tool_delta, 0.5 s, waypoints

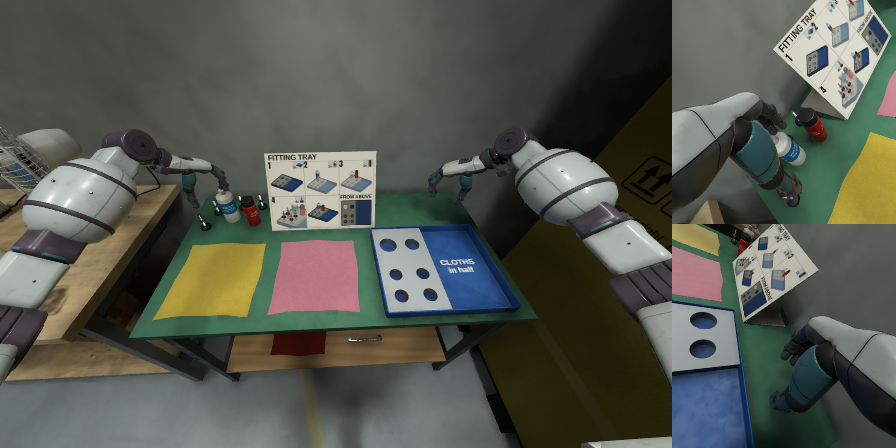R 402 521 651, -1 100 0, -82 0 58, 61, tips 21 17 153, 30 99 155, 6 99 155. L -445 494 626, 0 100 0, -50 0 -87, 93, tips 21 -1 154, 34 -115 155, 9 -115 154. Base. Head -3 46. Camera 680, 0 72 70, 100 0 0

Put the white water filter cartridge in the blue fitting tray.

R500500500500500500499t500500500i500500500m500500500 L473451486500499500501t500500500i500500500m500500500 B500500500 E500500
